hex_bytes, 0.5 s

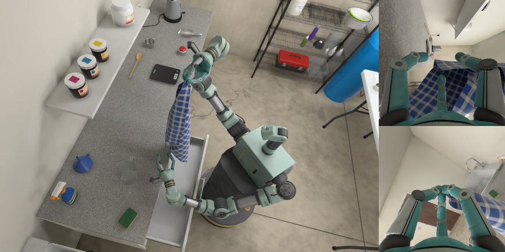R 65 692 622, -58 0 -82, 0 100 0, 0, tips 0 -6 147, 6 2 146, -8 5 147. L -28 1284 529, -33 -7 94, -45 -86 -22, 61, tips 0 39 146, 33 -20 147, -34 -19 147. Camera 2348, 9 86 50, 99 -10 0

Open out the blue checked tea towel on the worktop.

800800800800800800B768008008008008008008008008006EF7E694F82E7A67FD90B800800800800800800800800800
